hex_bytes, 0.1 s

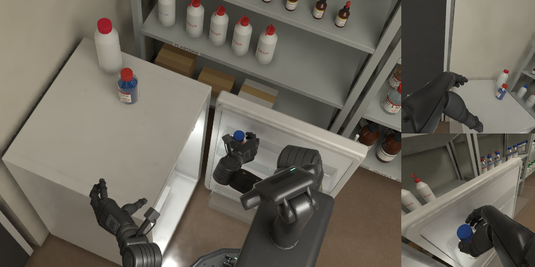R 225 1676 874, -18 62 76, 97 1 22, 47, tips 15 16 125, 21 77 125, 4 78 125, -13 75 121, -28 76 109. L -135 1275 498, 14 62 77, 93 19 -32, 96, tips 15 12 123, 21 -106 124, 4 -106 125, -13 -107 122, -28 -104 102. Camera 2445, 4 88 47, 100 -5 0

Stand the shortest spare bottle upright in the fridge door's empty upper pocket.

800800800800800800774802816800800800800800800800800800800800800800800800800800800800000800800800800800800800800800800800800800800800
